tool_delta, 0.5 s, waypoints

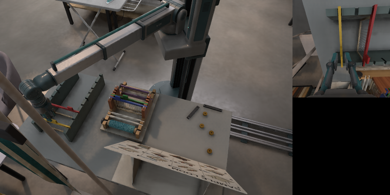R -506 933 562, 0 100 1, 31 -1 95, 20. Base. Camera 1109, -1 81 59, 100 1 0

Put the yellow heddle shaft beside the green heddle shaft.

R500499541501500500500 B500500500
